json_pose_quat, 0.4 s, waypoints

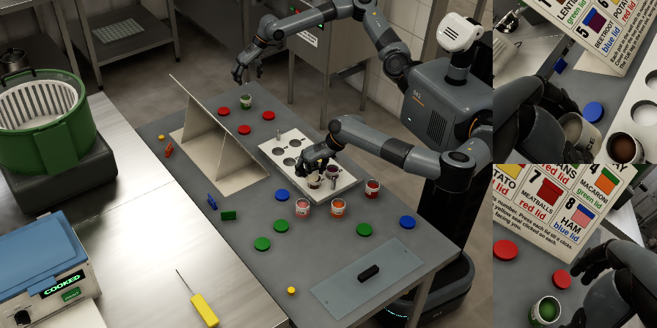R 497 -604 143, 0 0 -100, 100 0 0, 70, tips 17 3 124, 28 90 124, 6 90 125, -13 40 67. L 534 -49 122, 0 0 -100, -92 38 0, 38, tips 17 -20 123, 26 -74 125, 6 -74 124, -14 -43 56. Base. Camera 1240 1019 1349, -29 -67 -68, -90 43 -3
{"right": {"position": [0.497, -0.604, 0.143], "rotation": [0.000, 0.707, 0.707, -0.001], "gripper": 0.070, "thumb": [0.017, 0.003, 0.124], "index": [0.028, 0.090, 0.124], "middle": [0.006, 0.090, 0.125], "ring": [-0.013, 0.040, 0.067]}, "left": {"position": [0.534, -0.049, 0.122], "rotation": [0.001, -0.555, 0.832, 0.000], "gripper": 0.038, "thumb": [0.017, -0.020, 0.123], "index": [0.026, -0.074, 0.125], "middle": [0.006, -0.074, 0.124], "ring": [-0.014, -0.043, 0.056]}, "base": [0.000, 0.000, 0.000]}

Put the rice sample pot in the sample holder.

{"right": {"rotation": [0.000, 0.707, 0.707, 0.000]}, "left": {"position": [0.520, -0.128, 0.118], "rotation": [0.003, -0.521, 0.854, -0.005], "gripper": 0.023, "thumb": [0.019, -0.035, 0.120], "index": [0.025, -0.066, 0.123], "middle": [0.006, -0.067, 0.122], "ring": [-0.013, -0.042, 0.056]}}
